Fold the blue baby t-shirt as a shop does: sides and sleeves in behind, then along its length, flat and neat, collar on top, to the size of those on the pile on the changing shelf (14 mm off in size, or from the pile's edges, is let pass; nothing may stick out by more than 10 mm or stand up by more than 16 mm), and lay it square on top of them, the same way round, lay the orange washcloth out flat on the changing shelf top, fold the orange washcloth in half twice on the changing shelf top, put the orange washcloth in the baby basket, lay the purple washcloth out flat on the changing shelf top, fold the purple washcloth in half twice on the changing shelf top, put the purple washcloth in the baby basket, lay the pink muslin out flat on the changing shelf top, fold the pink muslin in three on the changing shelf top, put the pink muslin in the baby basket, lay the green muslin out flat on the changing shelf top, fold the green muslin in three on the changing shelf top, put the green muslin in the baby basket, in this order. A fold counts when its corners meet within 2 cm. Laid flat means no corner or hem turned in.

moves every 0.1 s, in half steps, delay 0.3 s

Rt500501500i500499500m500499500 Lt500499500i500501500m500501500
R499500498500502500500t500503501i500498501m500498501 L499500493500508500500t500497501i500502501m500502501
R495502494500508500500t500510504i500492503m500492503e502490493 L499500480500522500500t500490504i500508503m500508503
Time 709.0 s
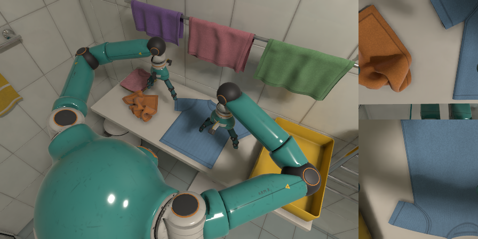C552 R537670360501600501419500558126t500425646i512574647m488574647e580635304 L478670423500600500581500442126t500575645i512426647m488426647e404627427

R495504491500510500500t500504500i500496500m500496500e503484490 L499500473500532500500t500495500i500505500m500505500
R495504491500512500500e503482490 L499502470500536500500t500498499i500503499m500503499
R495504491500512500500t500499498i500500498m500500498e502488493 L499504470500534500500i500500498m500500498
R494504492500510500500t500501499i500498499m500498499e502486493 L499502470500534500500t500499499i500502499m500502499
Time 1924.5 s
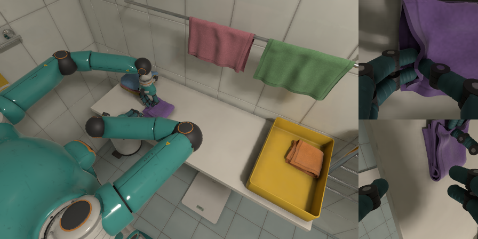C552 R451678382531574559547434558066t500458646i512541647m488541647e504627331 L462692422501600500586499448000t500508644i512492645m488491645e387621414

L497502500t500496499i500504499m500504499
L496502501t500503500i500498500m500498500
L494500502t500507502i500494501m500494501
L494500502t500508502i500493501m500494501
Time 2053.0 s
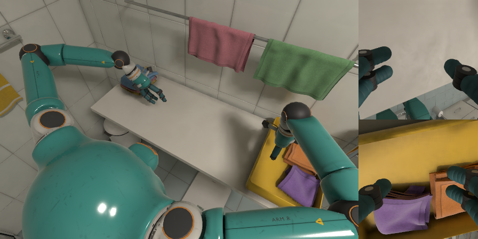C552 R593673346517598507563484576060t500462645i512538647m488538646e581606269 L475669409557581486566444450056t500537645i512464647m488464647e368610408

R475472507521520504500t500503500 L504474505514504492500t500498500i500502500
R475470510521522504500i500497500m500497500 L504474505514504492500t500496500i500503500m500503500
R475472510521522504500t500503500 L504476505515504490500t500499500
R473472511523520507500t500502500i500498500m500498500 L505476506515502490500t500496500i500503500m500503500
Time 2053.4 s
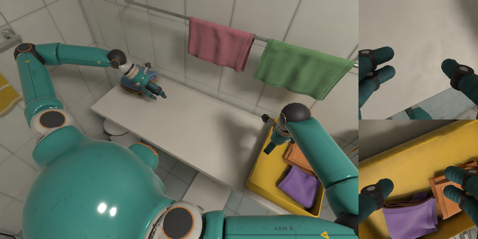C552 R588666348517597520574474562054t500464645i512536647m488536646e580604263 L476663410562578493561446442051t500534645i512466647m488467647e365608406

R472474512526518510500t500503500i500497500m500498500 L504474505515500490500t500499500i500501500m500501500
R473474514524518511500t500501500i500498500m500498500 L505474503515500490500i500501500
R471476515524516511500t500503500i500497500m500497500 L505476503515500490500t500499500m500501500
R467476516524516511500t500501500i500499500m500498500 L507476505515500490500t500499500i500501500
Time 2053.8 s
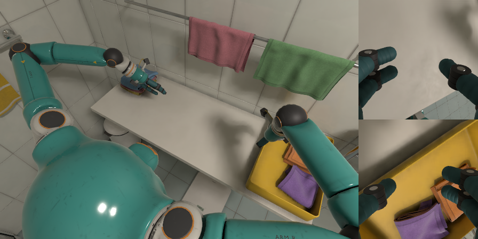C552 R581659351517592536585468542048t500467645i512533647m488533646e579602257 L477657412568573501556449434044t500531646i512469647m488470647e362606403

R465476517524518511500t500503500i500497500m500498500 L507474505515500490500
R467474519524518511500t500500501i500499500 L508474504517500489500i500502500m500501500
R467476519524518511500t500500501e498490491 L508474504517500489500i500501500
R465474520526518510500t500501500i500499500m500499500 L508474504515500490500t500496499i500503499m500503499
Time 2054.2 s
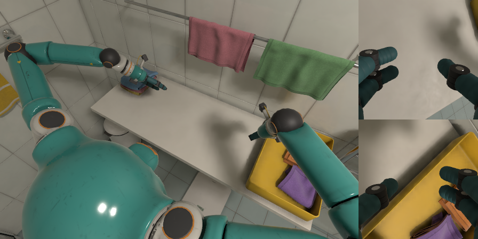C552 R574654355516585550592469525044t500469645i512531647m488531647e578601253 L478652413573567509552453428043t500530646i512470647m488470647e361605402

R464474519526518510500 L508472507515500490500t500498500i500502500m500502500
R465474520526518513500i500498500m500498500 L509474508515500490500t500497500i500503500m500503500
R466472522526516513500i500499500m500499500 L511472507515500490500t500500501i500501500m500501500
R467472523527510514500t500504499i500497499m500497499 L513472507517500489500i500501500
